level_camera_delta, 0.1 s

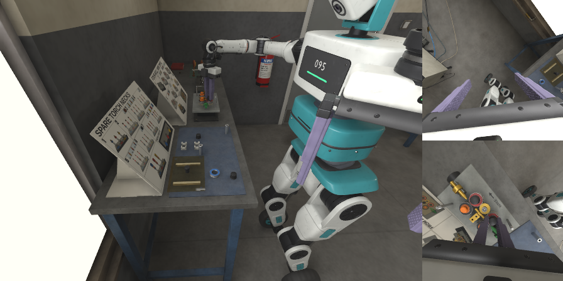R -7 427 1006, 0 100 0, 71 0 -71, 22. L 205 219 173, 0 100 0, -84 0 55, 128. Base. Camera 542, 0 59 81, 100 -1 0

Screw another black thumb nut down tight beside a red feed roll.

R500500500500500500514 L500500500500500500500 B500500500
